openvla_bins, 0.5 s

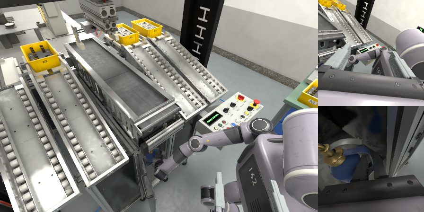R 2 340 1138, -3 -25 97, 100 5 4, 17. L 184 168 345, 24 -58 78, 96 5 -26, 94. Camera 1568, 2 -71 -70

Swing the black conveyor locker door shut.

128 141 70 127 110 98 46 128 128 128 128 128 128 255
